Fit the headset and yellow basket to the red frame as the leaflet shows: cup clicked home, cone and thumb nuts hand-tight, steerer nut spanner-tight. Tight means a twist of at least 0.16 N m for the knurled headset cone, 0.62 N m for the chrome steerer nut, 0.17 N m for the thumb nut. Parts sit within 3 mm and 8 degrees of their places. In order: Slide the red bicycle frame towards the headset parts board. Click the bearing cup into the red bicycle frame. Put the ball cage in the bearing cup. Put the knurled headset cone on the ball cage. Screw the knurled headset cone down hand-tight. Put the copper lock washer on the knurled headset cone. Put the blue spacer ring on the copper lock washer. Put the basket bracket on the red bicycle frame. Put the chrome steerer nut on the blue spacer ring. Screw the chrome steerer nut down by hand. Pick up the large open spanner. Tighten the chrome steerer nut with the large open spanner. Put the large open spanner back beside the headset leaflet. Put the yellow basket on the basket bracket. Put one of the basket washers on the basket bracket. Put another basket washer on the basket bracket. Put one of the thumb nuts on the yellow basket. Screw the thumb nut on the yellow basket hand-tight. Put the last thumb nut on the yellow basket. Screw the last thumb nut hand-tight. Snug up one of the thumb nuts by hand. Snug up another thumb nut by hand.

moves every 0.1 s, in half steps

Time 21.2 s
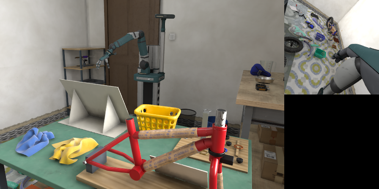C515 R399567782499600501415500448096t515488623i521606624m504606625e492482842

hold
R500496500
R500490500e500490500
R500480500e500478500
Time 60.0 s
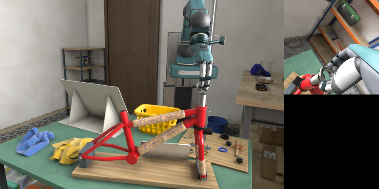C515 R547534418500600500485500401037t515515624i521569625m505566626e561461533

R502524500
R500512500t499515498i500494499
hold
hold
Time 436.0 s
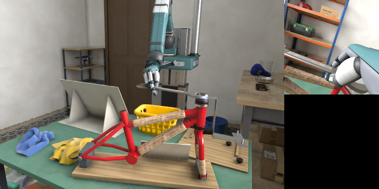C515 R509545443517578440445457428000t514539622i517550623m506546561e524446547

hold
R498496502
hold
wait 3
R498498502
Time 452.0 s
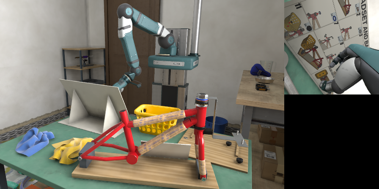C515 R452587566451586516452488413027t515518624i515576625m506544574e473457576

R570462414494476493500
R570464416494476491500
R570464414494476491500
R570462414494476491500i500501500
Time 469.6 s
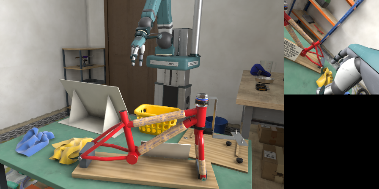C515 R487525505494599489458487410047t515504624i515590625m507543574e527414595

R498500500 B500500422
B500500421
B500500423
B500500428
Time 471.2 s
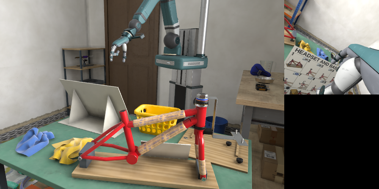C515 R464525549490599492426487434047t515504624i515590625m507543574e533414616

B474500500
B490500501
B499500506
B501500515
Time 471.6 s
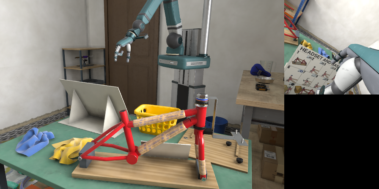C515 R468525550491599492426488433047t515504624i515590625m507543574e539414619

B500500525
B500500534
R502500500 B500500542
B500500549
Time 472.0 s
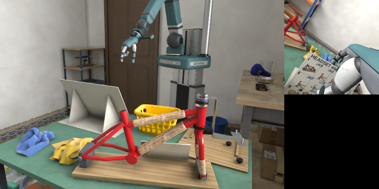C515 R479525540492599491434488426047t515504624i515590625m507543574e541414616

R500500498 B500500556
R502498500 B500500562
B500500569
B500500573
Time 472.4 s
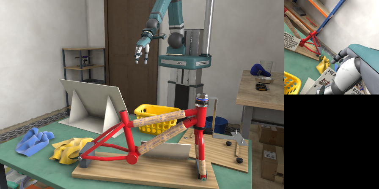C515 R499525525493599489449488415047t515504624i515590625m507543574e546414612

B501500578
R502500500 B500500582
B500500584
B500500584
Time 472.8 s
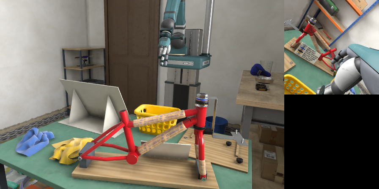C515 R529525512496599488471488405047t515504624i515590625m507543574e553414607

B500500585
B500500585
B500500584
B500500582
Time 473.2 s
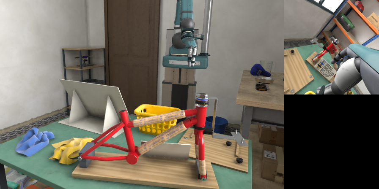C515 R561525506499599488495488401047t515504624i515590625m507543574e562414605

B500500577
B500500573
B500500568
B500500562
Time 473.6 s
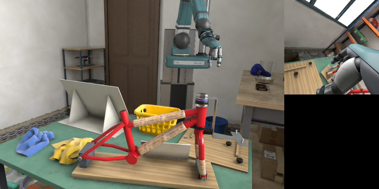C515 R590525508502599488515488402047t515504624i515590625m507543574e570414604

B500500556
B500500548
R498500500 B500500541
B500500532
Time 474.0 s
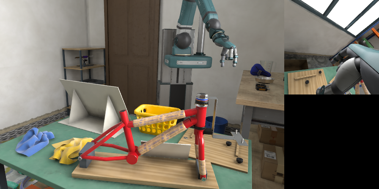C515 R607525512503599488528488405047t515504624i515590625m507543574e575414605

B500500523
B500500514
R498500498 B501500506
B511500500
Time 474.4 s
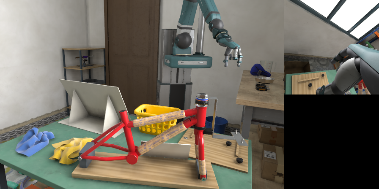C515 R611525513504599488532487406047t515504624i515590625m507543574e577414605

B526500499
R501502494 B541500500
B549500500
B549500500
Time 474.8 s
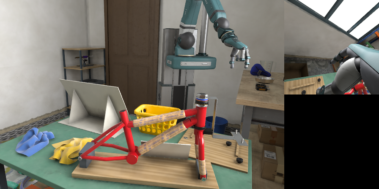C515 R613525496504599488532488406047t515504624i515590625m507543574e579414590

B542500500
B527500500
B510500497
B500500485
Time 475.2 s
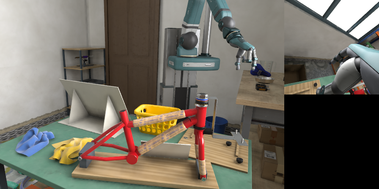C515 R614525486504599488531488406047t515504624i515590625m507543574e580414578

B499500470
R498500498 B500500461
B500500466
B500500482
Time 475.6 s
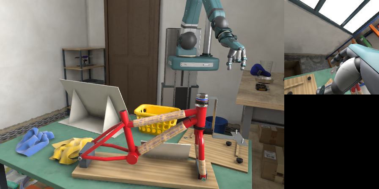C515 R601525483502599488522488403047t515504624i515590625m507543574e577414578

hold
R502500502
hold
hold
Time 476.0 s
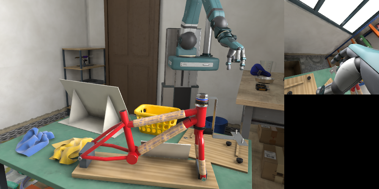C515 R601525483503599488522488403047t515504624i515590625m507543574e576414578

hold
R487500484500504500500
R470500465502508500500
R454502444504512501500
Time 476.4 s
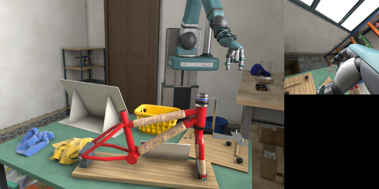C515 R598525478502599489518488402047t515504624i515590625m507543574e576415576

R443502432504516501500
R433502426504516501500
R431502423502516502500
R428502421502516502500
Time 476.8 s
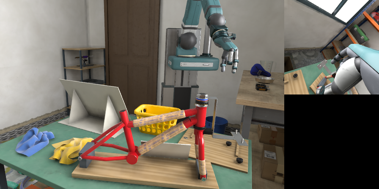C515 R585525463500600492507492401047t515504624i515590625m507543574e574419565

R428502421504516499500
R428502421504514501500
R429500423502512502500
R429500423502512500500
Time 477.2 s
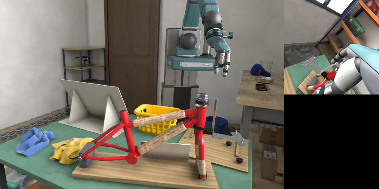C515 R570526447500600495497495400047t515504624i515590625m507543574e571425553

R429502423502512500500
R428502421504512499500
R431502423504510499500
R433502426502510500500
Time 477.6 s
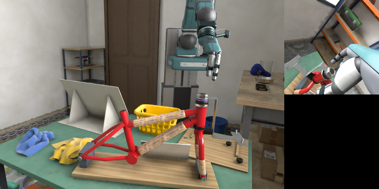C515 R556526431500600499489499401047t515504624i515590625m507543574e566435541

R437502432502508500500
R450500445502506500500
R463500461500504500500
R482500481
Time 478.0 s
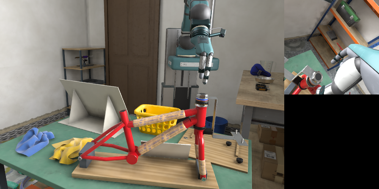C515 R547527420500600501484501401047t515504624i515590625m507543574e561445532

hold
hold
hold
R499480504500498502500
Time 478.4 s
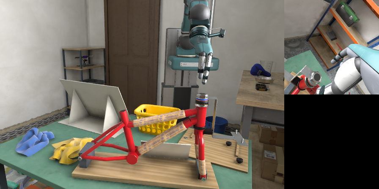C515 R547526420500600500484500401047t515504624i515590625m507543574e561446532

R499466515503494504500
R502488536510488508500
R502522557515480513500
R501542565517474515500
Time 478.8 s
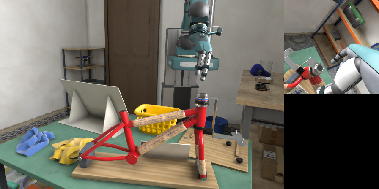C515 R547525427494600506493505400047t515504624i515590625m507543574e561441535

R500546569517472515500
R501548571519472514500
R501546571519472512500
R501548571519472512500
